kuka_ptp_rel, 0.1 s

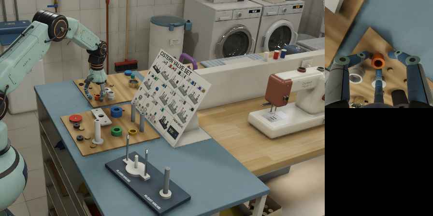R joints -37 50 72 -4 54 -64, 487 373 26, 0 0 -100, -22 98 0, 50, tips 0 -33 146, 28 16 147, -29 16 146. Torso joints 300. Base. Camera -13 -1249 902, 41 77 -48, 90 -44 6

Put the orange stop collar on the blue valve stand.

GRIP(40.0)
